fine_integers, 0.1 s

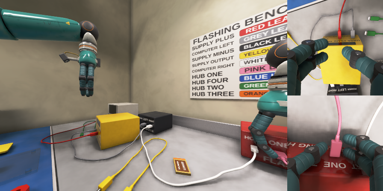R 551 -81 51, -2 5 -100, -4 100 5, 22, tips 0 -20 146, 12 19 147, -12 19 147. L 336 428 200, -5 -7 -100, 47 88 -9, 20, tips 0 19 145, 12 -18 146, -12 -18 146. Base. Head 36 0. Camera 171 53 187, 81 59 0, 59 -81 0
55054,-8114,5121,643,-31221,-853,2217,0,-1997,14551,1151,1934,14678,-1152,1925,14684,33596,42780,19950,-7512,-30181,1281,1986,0,1886,14523,1152,-1801,14619,-1151,-1819,14643,0,0,0,6287,2

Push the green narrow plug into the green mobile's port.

55053,-8116,5836,659,-31212,-871,2267,0,-2044,14591,1151,1934,14671,-1151,1905,14690,33975,43249,19750,-8459,-29934,1213,2427,0,2181,14523,1152,-1999,14619,-1151,-2016,14643,6,-3,-1,6269,2
